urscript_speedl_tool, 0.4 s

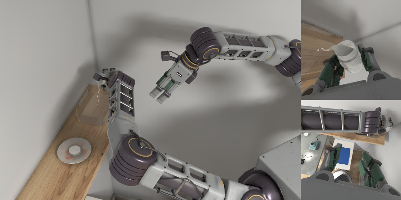R 33 763 895, -54 84 8, 32 12 94, 60. L -185 932 1166, -34 53 78, -2 -83 56, 50. Camera 1054, 0 67 74, 100 0 0

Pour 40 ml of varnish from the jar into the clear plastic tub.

speedl(in_tool([0.000, 0.000, 0.000, 0.00, 0.00, 0.00]), a=5) # right
rq_move(118) # right
speedl(in_tool([0.002, 0.000, 0.006, -0.01, 0.00, -0.24]), a=5) # left
rq_move(162) # left
